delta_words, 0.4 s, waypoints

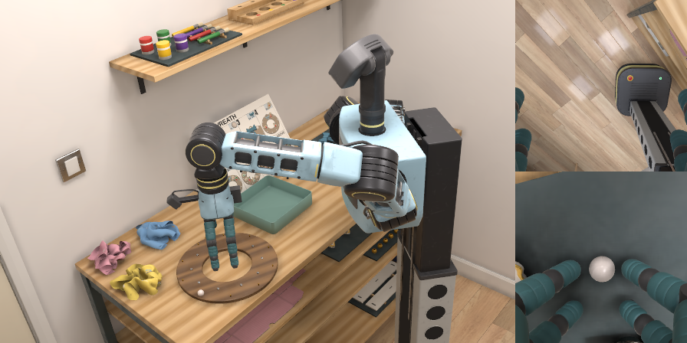R 396 1215 2003, -8 99 11, -83 0 -56, 30, tips 18 -23 131, 19 23 131, -19 23 131, -19 -23 131. L -144 717 905, 0 100 0, -10 0 100, 112, tips 19 66 131, 19 -66 131, -19 -66 131, -19 66 131. Base. Camera 1242, -5 53 85, 99 10 0

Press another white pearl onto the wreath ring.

R tipaway 1 close 9t500505500i500495500m500495500r500505500 L left 1 B500500500
